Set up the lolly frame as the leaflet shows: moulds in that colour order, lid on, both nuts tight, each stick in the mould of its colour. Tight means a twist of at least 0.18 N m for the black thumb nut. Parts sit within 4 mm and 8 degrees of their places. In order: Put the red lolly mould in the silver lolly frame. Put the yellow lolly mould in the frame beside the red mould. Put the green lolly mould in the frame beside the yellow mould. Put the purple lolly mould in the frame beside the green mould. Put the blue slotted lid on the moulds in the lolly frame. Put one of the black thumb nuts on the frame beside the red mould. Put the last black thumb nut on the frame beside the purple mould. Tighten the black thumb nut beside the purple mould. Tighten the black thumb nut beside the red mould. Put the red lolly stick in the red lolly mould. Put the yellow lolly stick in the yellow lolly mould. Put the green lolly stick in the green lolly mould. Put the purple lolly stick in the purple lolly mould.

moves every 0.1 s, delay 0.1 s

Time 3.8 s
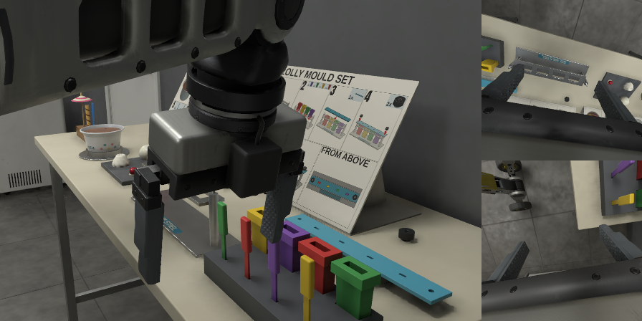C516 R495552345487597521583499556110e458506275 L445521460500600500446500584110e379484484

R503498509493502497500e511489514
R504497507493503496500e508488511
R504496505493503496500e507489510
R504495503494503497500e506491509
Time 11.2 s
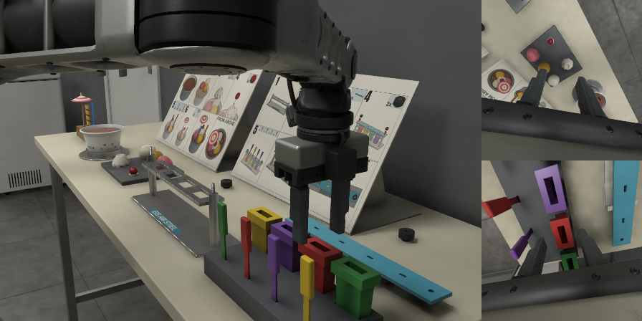C516 R526571394500600501586500551050e497501330 L425534539501600500405501531046e355498533

R501515500
R500513500500499500500
R500507500
hold
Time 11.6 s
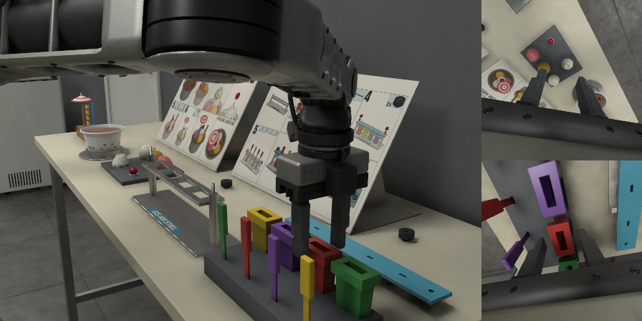C516 R526577394500600500586501551050e497502331 L425534538501600500405501531046e355498533

hold
R500500500500500500460
R500500500500500500460
R500500500500500500470
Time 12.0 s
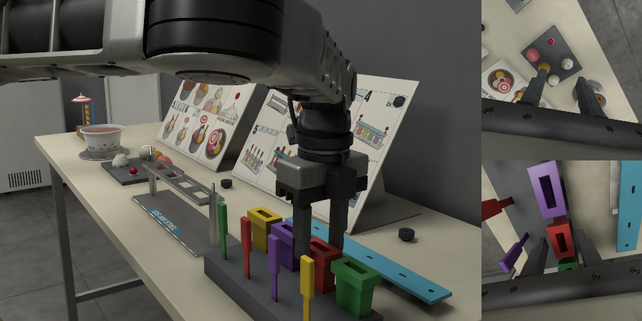C516 R526577394500600500586500551030e497502331 L425534538501600500405501531046e355498533

hold
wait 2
R500487500
R500474500
R500465500
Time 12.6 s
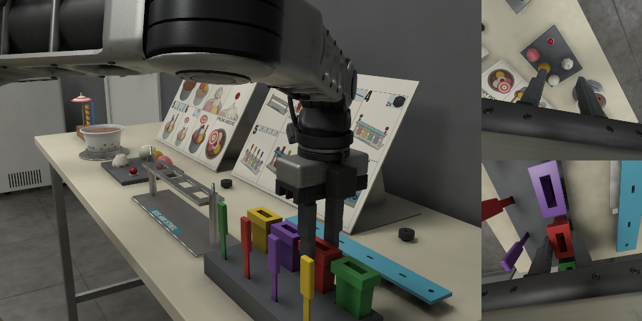C516 R526575394500600500586500551029e497502331 L425535538501600500405500531046e355498533

R499462499
R497459503
R494460509e500486503
R487466520e504483511
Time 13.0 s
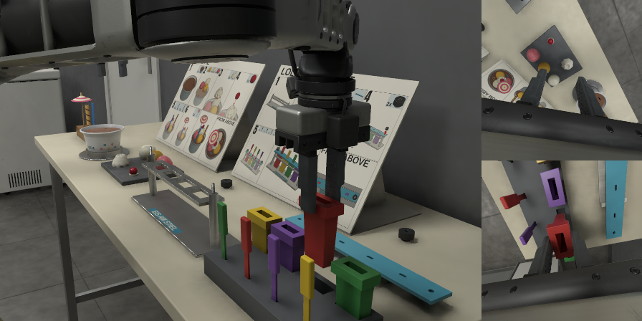C516 R525559395500600500586500551029e496498329 L425534538501600500405500531046e355498533

R480473530
R475480537
R473485541
R471491542
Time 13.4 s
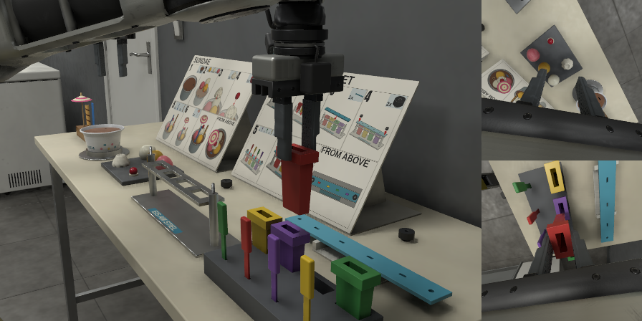C516 R516545409500600500586500551029e500490341 L425534538500600500405500531046e355498533

R471496543e509486537
R471500543e507487539
R471501542e506491541
R471502543501501500500e504493543
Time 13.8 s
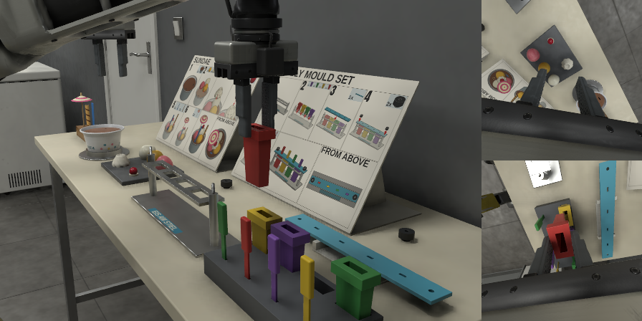C516 R503544427500600499586501551029e503485358 L425535538500600500405500531046e355498533

R472503543e501493545
R472504542
R472505541
R471505542
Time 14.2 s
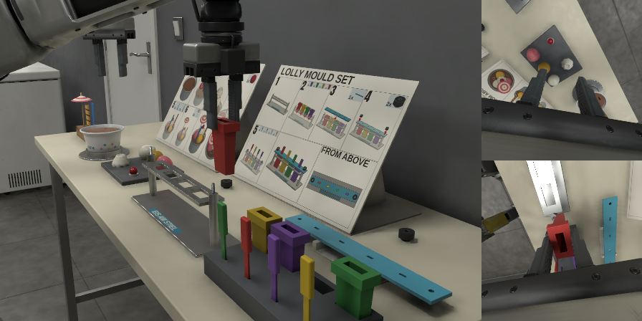C516 R490545446500600500586500551029e503483378 L425535538500600500405500531046e355498533

R471506543
R472507543
R472507542e483502546
R472508542e479503546
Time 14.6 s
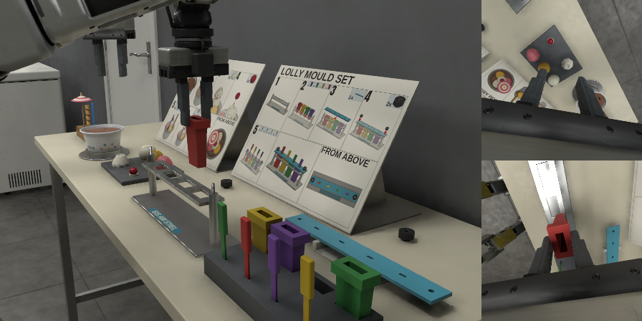C516 R479548463500600500586500551029e499484394 L425534538500600500405500531046e355498533

R472508543
R471508543
R472507542
R477505534
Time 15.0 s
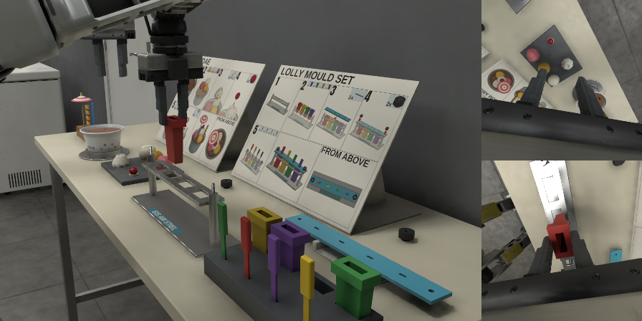C516 R465552484500600499586501551029e485488418 L425534538500600500405500531046e355498533

R483503525
R491504513
R497506504
hold
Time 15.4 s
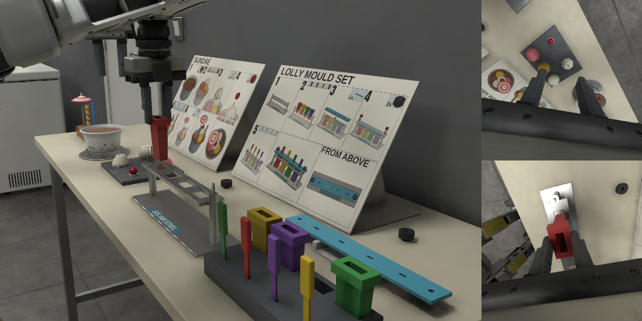C516 R458553493500600500586500551029e479490424 L425534539501600500405501531046e355498533

R501502500
hold
hold
R499506498
